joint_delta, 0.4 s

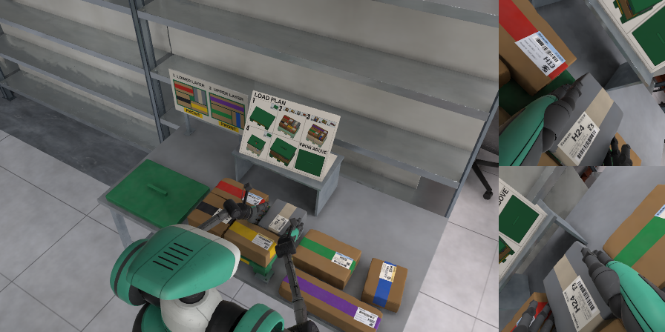R joints 40 13 -47 82 13 -43 126, 628 65 178, 39 87 -31, 72 -50 -48, 30, tips 56 104 74, 28 143 97, 6 153 103, -16 144 98, -39 123 85. L joints 35 24 -28 88 39 -57 105, 636 88 189, 35 -86 -37, -59 -51 63, 30, tips 56 -104 74, 28 -144 96, 5 -154 102, -17 -145 98, -40 -123 85. Torso joints 266. Base. Camera -388 -507 1643, 59 41 -70, 55 -83 -3

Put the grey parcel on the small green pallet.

R501516493507515512502491t501500500i498490510m499492508r500492508l500498502 L495505505503513506492488t501500500i498513512m500510510r499506507l499501502 B500500500
